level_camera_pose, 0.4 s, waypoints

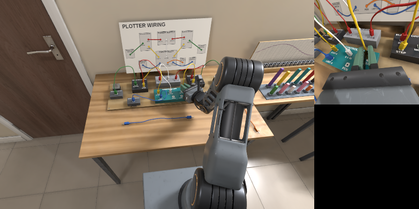R 151 615 614, -51 22 83, 85 0 52, 11. Base. Head -7 52. Camera 693, 0 78 62, 100 0 0
R538654403449522583585500552011 B500500500 E500500

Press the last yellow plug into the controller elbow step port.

R538656403449522583585500552000
